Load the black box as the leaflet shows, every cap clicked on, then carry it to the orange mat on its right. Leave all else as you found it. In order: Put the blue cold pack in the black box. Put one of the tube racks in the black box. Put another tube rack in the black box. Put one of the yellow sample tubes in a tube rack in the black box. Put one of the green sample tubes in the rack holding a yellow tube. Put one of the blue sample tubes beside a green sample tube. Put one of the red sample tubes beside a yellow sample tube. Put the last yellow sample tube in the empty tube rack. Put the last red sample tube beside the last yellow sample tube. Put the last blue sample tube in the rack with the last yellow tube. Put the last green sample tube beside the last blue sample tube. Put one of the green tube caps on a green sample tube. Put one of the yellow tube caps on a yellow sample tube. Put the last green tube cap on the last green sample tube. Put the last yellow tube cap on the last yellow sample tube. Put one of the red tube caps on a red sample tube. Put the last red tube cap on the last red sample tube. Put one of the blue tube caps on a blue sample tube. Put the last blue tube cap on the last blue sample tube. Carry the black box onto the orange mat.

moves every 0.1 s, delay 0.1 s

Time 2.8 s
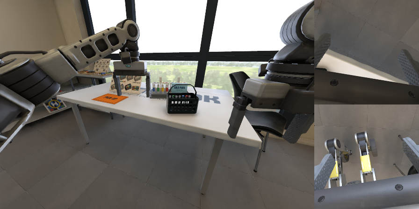C524 R558542296500600500599500486110e613520262 L475536350500600500401500514110e430512304 E507524

hold
B501500503
B505500510
B510500520
B515500530
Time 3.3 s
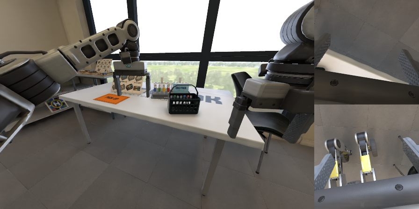C524 R558542296500600500599500486110e613520261 L475536350500600500401500514110e430512304 E507524

B519501539
R499500501 L499500500 B524501548
B528501556
B531502563
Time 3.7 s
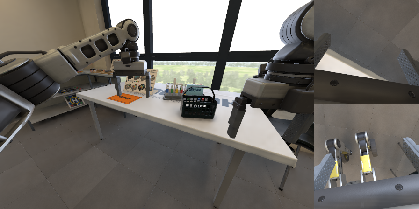C524 R558542296500600500599500486110e614520258 L475536350500600500401500514110e431512304 E507524

L499500500 B534503569
B536503574
B538502578
B540502580
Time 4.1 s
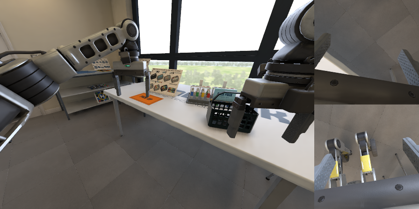C524 R558542296500600500599500486110e614520256 L475536350500600500401500514110e432512304 E507524

B540503582
B540504582
B539503581
B538503578
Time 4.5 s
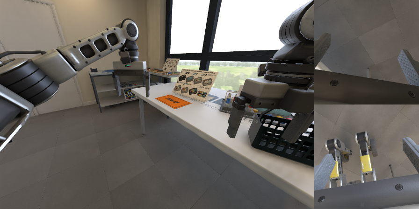C524 R558542296500600500599500486110e614520256 L475536350500600500401500514110e432512304 E507524

R500500500 B537502574
B534502569
B531502563
B527502556
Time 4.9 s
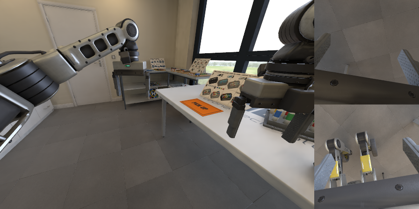C524 R558543296500600500599500486110e614520257 L475536350500600500401500514110e431512304 E507524

L500500500 B524501548
B520500540
R501500499 B515500531
L501500500 B510500521
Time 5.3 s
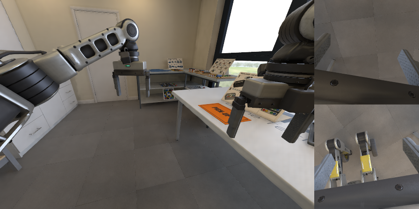C524 R558542296500600500599500486110e613520260 L475536350500600500401500514110e430512304 E507524

B505500510
R501500499 B502500500
L501500499 B503500491
B506500483
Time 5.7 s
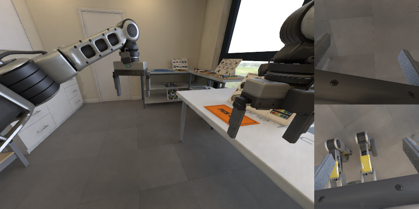C524 R558542296500600500599500486110e613520262 L475536351500600500401500514110e430512304 E507524

B510500475
L501500501 B514500466
B517499458
B520499451
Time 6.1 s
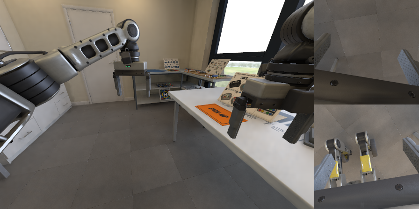C524 R558542296500600500599500486110e612520263 L476536351500600500401500514110e429512302 E507524

R501500500 L501500500 B523499444
B525499438
B527498432
R501500499 B529498427
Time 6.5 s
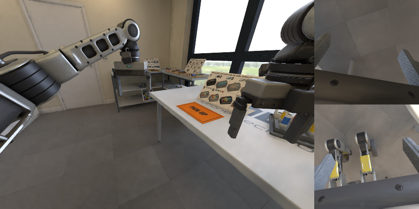C524 R558542295500600500599500486110e612520263 L476536351500600500401500514110e428512301 E507524

L501500500 B530498423
B531498421
B532497418
B533497416
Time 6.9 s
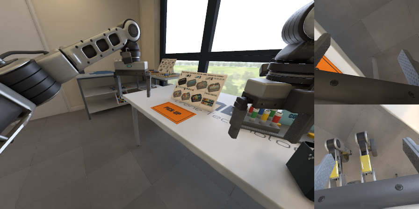C524 R559542295500600500599500486110e612520263 L476536351500600500401500514110e428512300 E507524

B533497416
B533498417
B533498418
B532498419
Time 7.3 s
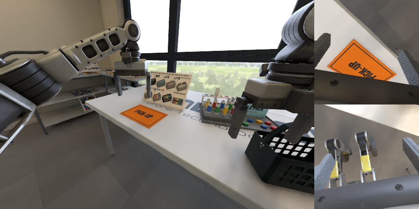C524 R559542295500600500599500486110e612520263 L476536351500600500401500514110e428512300 E507524

B531498423
B529498427
B527498432
B525498437
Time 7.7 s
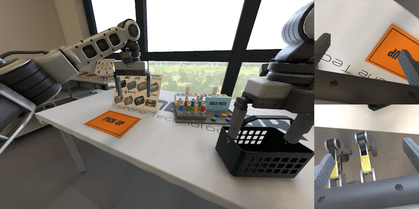C524 R559542295500600500599500486110e612520263 L476536351500600500401500514110e428512301 E507524

B522499443
R499500500 B519499449
R499500500 B517499457
B514500465
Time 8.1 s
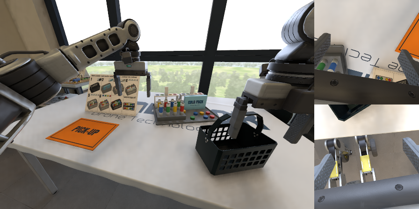C524 R558542295500600500599500486110e612520262 L476536351500600500401500514110e429512302 E507524

L499500500 B511500473
B507500481
B504500490
R499500500 L499500500
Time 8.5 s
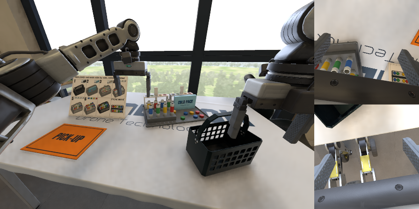C524 R558543295500600500599500486110e613520262 L476536350500600500401500514110e430512303 E507524

hold
hold
hold
hold
L490501498503500500500e484499496
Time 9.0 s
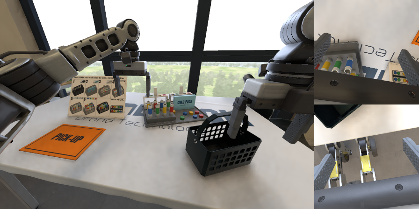C524 R558543295500600500599500486110e613520262 L475536351500600500401500514110e430512304 E507524

L479502497507500499500e468496490
L467503496510499499500e454494482
L461504494512499498500
L458504493513500498500
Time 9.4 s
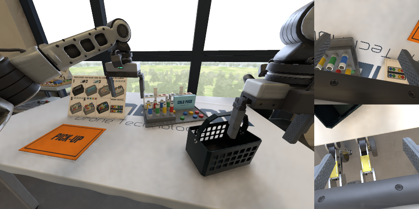C524 R558543295500600500599500486110e613520262 L467537350501600509401499513110e418511300 E507524

L457505492513500498500
L458505492513499499500e454513469
L458504492513499499500
L458503492513500499500
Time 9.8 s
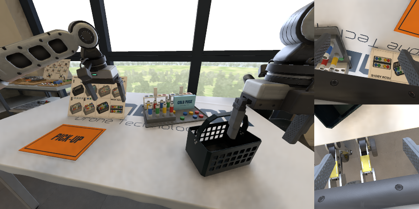C524 R558543295500600500599500486110e613520262 L449539347503596529401500512110e397516289 E507524

L458504493514499498500
L458504493514499498500
L457503493513499499500
L456502493513500499500
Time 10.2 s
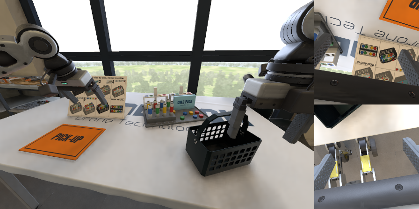C524 R558542295500600500599500486110e613520262 L431540343505588548401500511110e381524273 E507524

L456503493513500499500
L457503492513499498500
L460503493513499498500
L468502494511499499500
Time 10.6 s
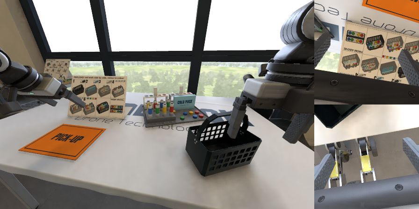C524 R558542295500600500599500486110e613520262 L413542340507576564401500511110e372534254 E507524

L477502495507499500500
L488501497504500500500
hold
hold
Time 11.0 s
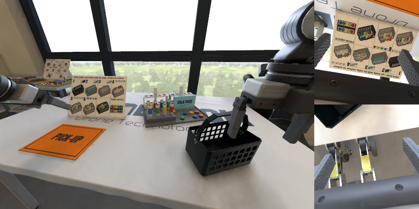C524 R558542295500600500599500486110e613520262 L402542338507568573400500510110e370539242 E507524

hold
E492507
E468527
E435555
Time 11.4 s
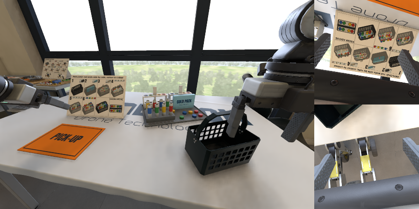C525 R557542296500600500599500488110e612520264 L401542337506568573400500508110e369539240 E507525

E402583
E382600
E378602
E394589
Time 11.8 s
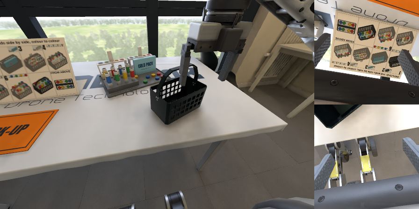C544 R525534317500600500596500527110e589512308 L365534293477568570405500469110e374531191 E484544

E426562
hold
hold
hold
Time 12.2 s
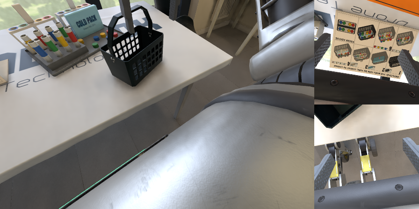C559 R496529324500600500583500556110e559507336 L351529252457568559419500441110e392525158 E466560

hold
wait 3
R500498500 L500498500
R500494500e500493500 L500494500e499494501
R500487500e500486500 L500487500e500487500
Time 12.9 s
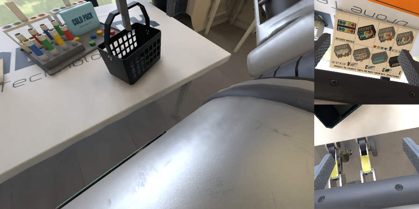C560 R495528324500600500582500557110e558506336 L351528251456568559420500440110e392525157 E465560

R500481500e500481500 L500481500e500480500
R500477500e499479500 L500477500e499479501
R500475500e499477500 L500475500e498478502
R500475500e499477500 L500476500e499477501
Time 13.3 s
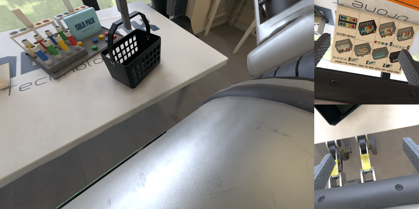C560 R495528324500600500582500557110e558506336 L351528251456568559420500440110e392525158 E465560

R500476500e499477500 L500476500e499477501
R500478500e500478500 L500478500e499478501
R500479500e500478500 L500478500e500478500
R500479500e500478500 L500479500e500477500
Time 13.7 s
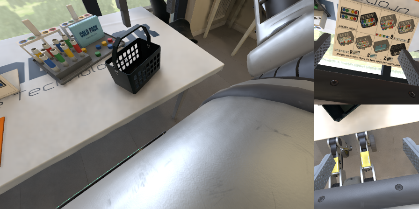C560 R495527324500600500582500557110e558506336 L351527251456568559420500440110e392525158 E465560

R500477500e500477500 L500478500e500477500
R500477500e500477500 L500477500e500477500
R500478500e500477500 L500477499e500477500
R500478500e500478500 L500478500e500477500
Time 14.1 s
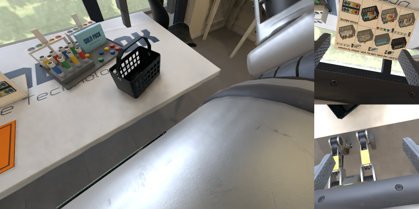C560 R495527324500600500582500557110e558506336 L351527251456568559420500440110e392525158 E465560

R500478500e500478500 L500478500e500478500
R500479500e500479500 L500480500e500478500
R500483500e501481500 L499483500e501480499
R500490500e502486500 L500490500e501485498
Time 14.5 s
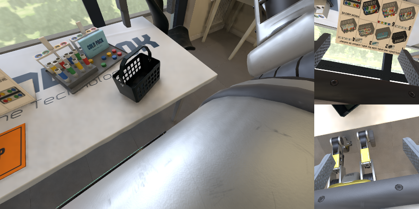C560 R495527324500600500582500557110e558505336 L351527251456568559420500440110e392524158 E465560

L500496500
hold
hold
hold
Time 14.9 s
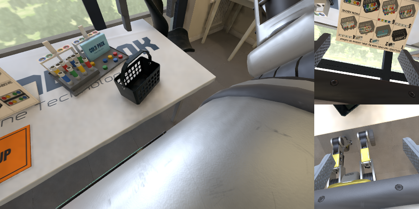C560 R495529324500600500582500557110e558506336 L351529251456568559420500440110e392525157 E465560

hold
R500499500 B500500499
B501500492
B502500480
B504500467
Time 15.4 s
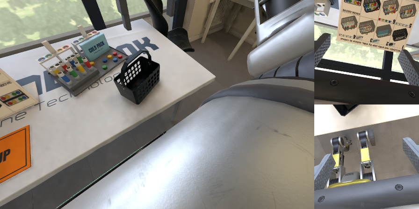C560 R495529324500600500582500557110e558506337 L351528251456568559420500440110e392525157 E465560

B506500454
R501500500 L500500502 B508500443
B509499435
B510499429
